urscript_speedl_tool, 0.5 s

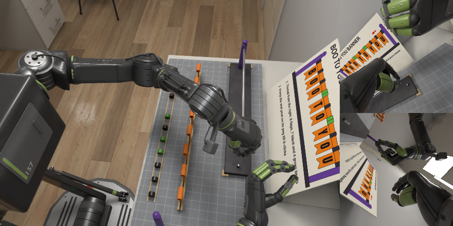R 220 606 256, 91 -12 40, -42 -27 87, 6, tips 15 36 124, 21 58 125, 4 58 125, -13 58 122, -28 60 109. L 146 709 366, 0 100 0, -99 0 16, 0, tips 15 -40 124, 16 -53 125, 7 -44 66, -10 -41 58, -22 -41 52. Base. Camera 844, -6 81 59, 100 7 0

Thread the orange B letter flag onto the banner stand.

speedl(in_tool([0.000, 0.000, 0.000, 0.00, 0.00, 0.00]), a=5) # right
rq_move(238) # right
set_thumb([0.000, 0.000, 0.000]) # right
set_index([0.000, 0.000, 0.000]) # right
set_middle([0.000, 0.000, 0.000]) # right
set_ring([0.000, 0.000, 0.000]) # right
set_little([0.000, 0.000, 0.000]) # right
speedl(in_tool([0.000, 0.096, -0.005, 0.00, 0.00, 0.00]), a=5) # left
rq_move(216) # left
set_thumb([0.000, 0.015, 0.000]) # left
set_index([0.000, -0.016, 0.000]) # left
set_middle([-0.002, -0.002, 0.005]) # left
set_ring([0.000, 0.002, 0.009]) # left
set_little([0.002, 0.004, 0.011]) # left
set_base([0.000, 0.000, 0.000])
